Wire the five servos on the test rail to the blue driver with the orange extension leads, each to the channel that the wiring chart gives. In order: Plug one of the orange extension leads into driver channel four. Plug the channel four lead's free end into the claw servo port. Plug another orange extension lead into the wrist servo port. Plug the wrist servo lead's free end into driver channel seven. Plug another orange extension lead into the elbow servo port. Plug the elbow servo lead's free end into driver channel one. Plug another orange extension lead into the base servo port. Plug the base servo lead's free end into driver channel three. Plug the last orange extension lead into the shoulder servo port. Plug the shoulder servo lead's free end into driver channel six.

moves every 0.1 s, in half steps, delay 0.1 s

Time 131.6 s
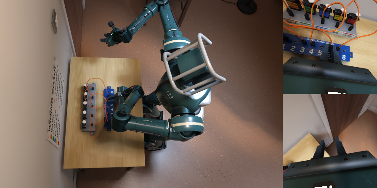C568 R486836469439570537552499585034e571786503 L502867377425566498498500600012e516787323

L501516497
L501516497499500498500
L501518497
L502514496
L502516496
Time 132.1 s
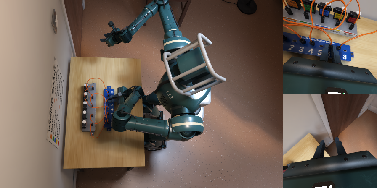C568 R486836469439570537552499585034e571786503 L502869377424565498498500600012e516788323

Le500518488
L501518497
hold
hold
hold
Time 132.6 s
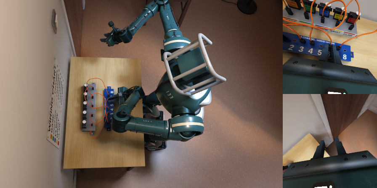C568 R486836469439570538552499585034e571785503 L502869377424564498498500600012e516790323

L501508497
L500500500
L500498500
hold
hold
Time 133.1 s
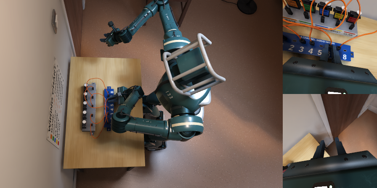C568 R486836469439570537552499585034e571786503 L502869377425567498498501600012e516790322

hold
L500498500500500500510
L500498500500500500507
L502498499
L504496499
L510490501
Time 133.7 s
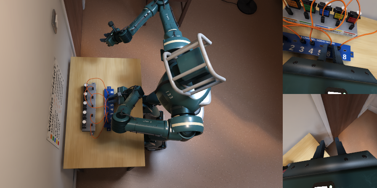C568 R486836469439570537552499585034e571785503 L502869377425567498498501600019e516789322

L519484500
L529476500
L536464500
L540440503
L537416502501498497500
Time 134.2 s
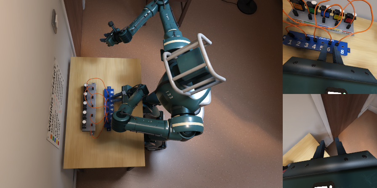C568 R486836469439570538552499585034e571785503 L509861377426567498498501600019e516787322

L522402500499498496500
L502400499500498493521
L483400499500498493500
L471400500500498493500
L461402499501496494500
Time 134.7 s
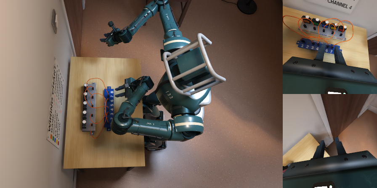C568 R486836469439570537552499585034e571785503 L511835377429571497497500600034e516773317

L458410499501498494500
L466432499
L478458500
L490482499500498500500
hold
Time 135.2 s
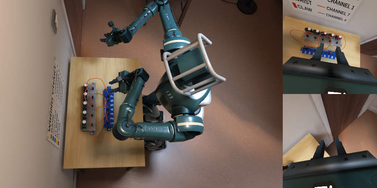C568 R486836469439570537552499585034e571785503 L503816377432573497496500600040e519762308

hold
L500500500
hold
hold
hold
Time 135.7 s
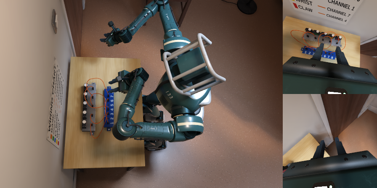C568 R486836469439570537552499585034e571785503 L502816377432573496495500600040e519762308

hold
hold
hold
hold
hold
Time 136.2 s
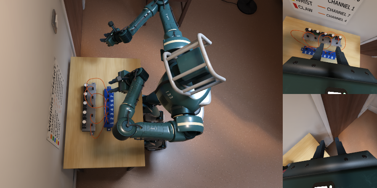C568 R486836469439570537552499585034e571785503 L502816377432573496495500600040e519762308

done
